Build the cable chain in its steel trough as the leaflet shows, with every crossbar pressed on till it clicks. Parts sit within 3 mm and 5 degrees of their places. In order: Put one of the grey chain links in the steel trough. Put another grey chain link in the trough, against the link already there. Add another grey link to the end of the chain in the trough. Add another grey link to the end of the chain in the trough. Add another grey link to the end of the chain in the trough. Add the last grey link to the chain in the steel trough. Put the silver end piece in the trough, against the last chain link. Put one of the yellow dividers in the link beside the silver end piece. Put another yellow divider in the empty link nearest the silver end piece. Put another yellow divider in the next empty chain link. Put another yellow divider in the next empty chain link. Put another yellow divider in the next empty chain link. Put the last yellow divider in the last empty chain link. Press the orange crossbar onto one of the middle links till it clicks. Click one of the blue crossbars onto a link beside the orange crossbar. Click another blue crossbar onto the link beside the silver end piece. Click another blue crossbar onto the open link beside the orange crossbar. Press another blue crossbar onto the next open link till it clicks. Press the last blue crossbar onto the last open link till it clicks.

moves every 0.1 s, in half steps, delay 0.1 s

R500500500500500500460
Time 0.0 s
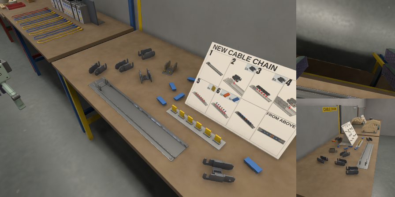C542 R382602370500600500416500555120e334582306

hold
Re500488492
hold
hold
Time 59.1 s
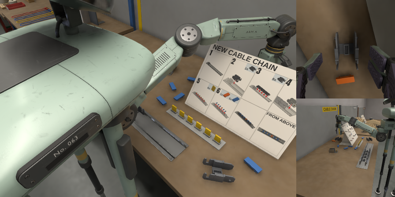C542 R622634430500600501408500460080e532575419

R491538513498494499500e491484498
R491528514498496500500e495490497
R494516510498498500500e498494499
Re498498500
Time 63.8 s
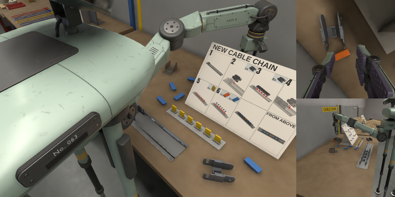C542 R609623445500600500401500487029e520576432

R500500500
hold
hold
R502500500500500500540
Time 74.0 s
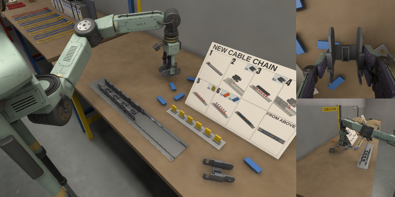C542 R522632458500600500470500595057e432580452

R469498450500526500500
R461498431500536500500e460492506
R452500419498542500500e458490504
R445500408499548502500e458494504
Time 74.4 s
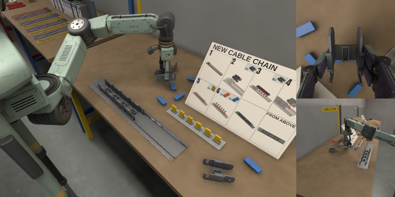C542 R513632444500600501496500600057e423578453

R445500408499550502500e464500505
R444500405499552502500e470502503
R444500405499550502500e476504504
R446500406498548500500e483506504
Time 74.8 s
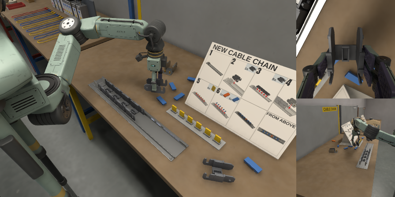C542 R501632423500600501533499594057e416578454

R447500408498548500500e488506503
R447500408499548502500e499506502
R451504415499546502500e505506503
R455508426499540502500e509506502
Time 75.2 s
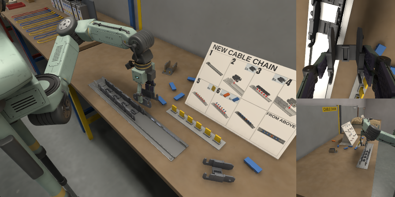C542 R489632404500600501564499577057e415579454

R469514448499528502500
R484516469498516500500
R494510485498508500500
hold
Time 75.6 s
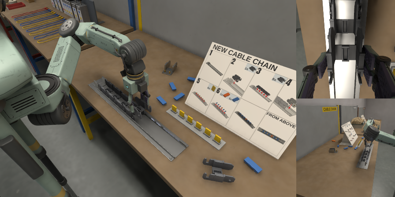C542 R485635396500600501575500566057e417581455

R500500500
hold
R501500498
R508502490
R517504484
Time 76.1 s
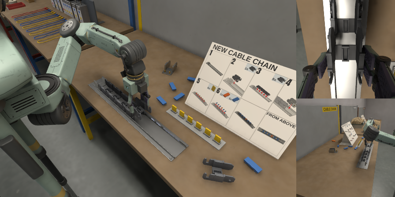C542 R485635395500600500575500566057e418581454

R518506481
R515508486
R508512492
R501516498
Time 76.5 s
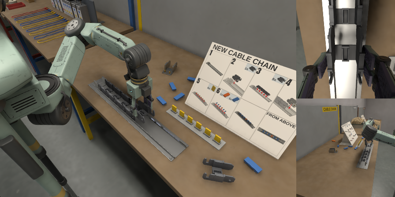C542 R488637392500600501575500566057e423580454

R500524500
R500532500e499508504
R500534500e499508504
R500530500e501510504
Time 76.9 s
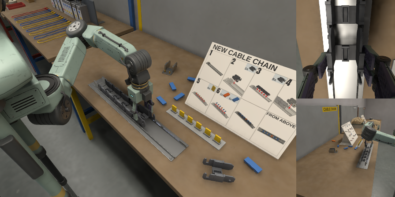C542 R488644392500600500575500566057e424582454

R500526500
R500518500
R500508500
hold
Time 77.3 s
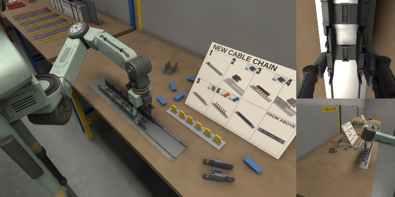C542 R488647392499600500575500566057e424584455

hold
R500504500500500500513
hold
hold
hold
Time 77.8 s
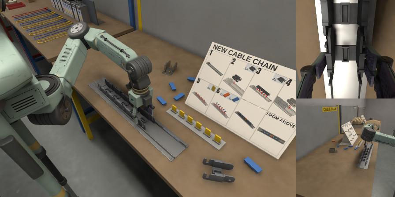C542 R489648392499600500575501566069e424584455

hold
R500500500
R500492500
R500478500
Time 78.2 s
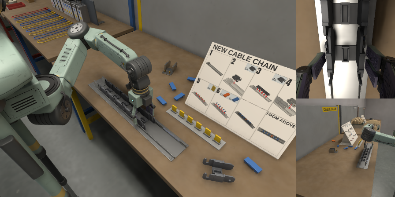C542 R488647392499600500575500566070e424584455

R503466497500502500500
R506458492500508500500
R520460481500522500500e526482490
R535472467500540500500
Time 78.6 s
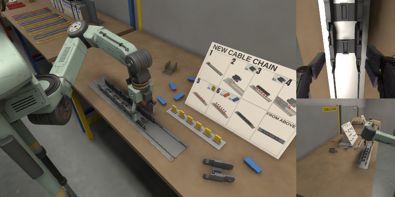C542 R491639390500600500580500560070e427581453

R551488455500554500510
R561496446500566500500
R565500439500572500500e599516468
R565502437500572500500e593512461
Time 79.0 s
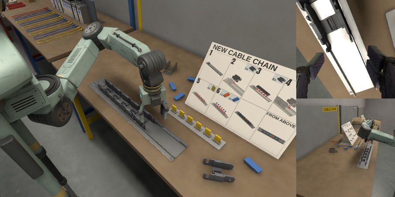C542 R503637378499600500599501516080e447584448

R567500436500574498500e590516455
R565500439500572498500e585520453
R567500438500574498500e582520447
R567502438500574498500e575520445
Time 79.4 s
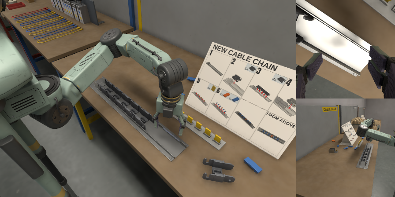C542 R518637365499600500592501460080e466588437

R565502439500574498500e568518442
R565500439501572498500e565516437
R567500436500572498500e560514434
R567502438500574498500e555514431
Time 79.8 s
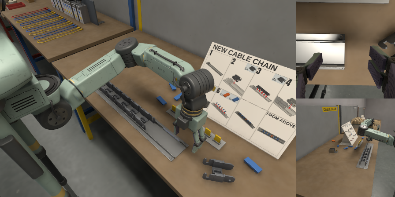C542 R533637351499600500556501417080e481591423

R566502441499574496500e549512430
R565500439500572498500e544512428
R561500444500566498500e538508429
R554500452500558498500e528504438
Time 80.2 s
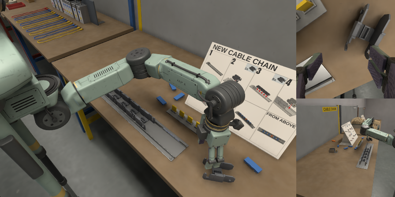C542 R547637337499600500505500400080e492594406

R543500465499544496500
R527500475499530496500
R515500486500518498500
R507500496
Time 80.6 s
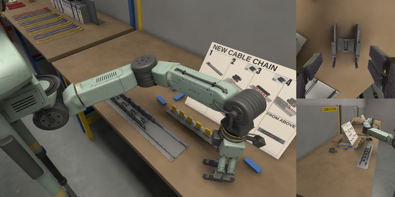C542 R553637331500600500479500402080e495594398

hold
hold
hold
R500512500500500500492
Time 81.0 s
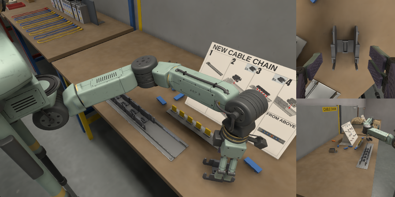C542 R554637331500600500479500402080e495595398

R500528502
R500538502
R500540502
R500536500e499512506
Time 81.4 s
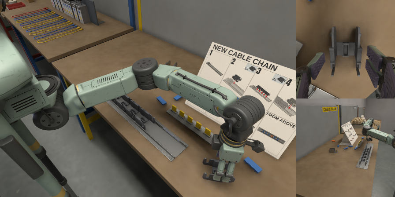C542 R554645332500600500479500402072e495599399

R500524498500500500460
R500512500500500500460
R500504500500500498460
R500500500500500500460
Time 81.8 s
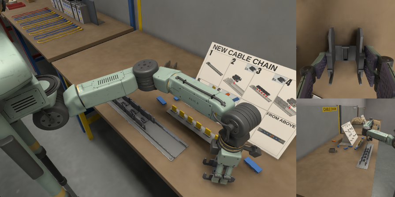C542 R554648332500600500479500402057e495600400

R500500500500500500490
R500500500500500500490
R500496500500500500490
R500480500
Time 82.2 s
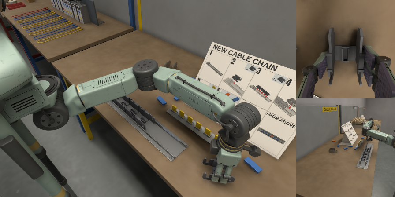C542 R554648332500600500479500402057e495600399

R500460500
R498444500
R497436503500496500500
R485448514500480500500e490468511
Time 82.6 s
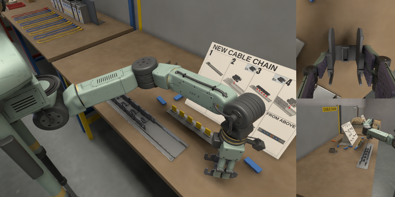C542 R553637332500600500480500402057e495595398

R471464526500464500500e483472531
R456480539500446500500e475482551
R446492548500432502500e468488563
R443498553499426502500e463490569
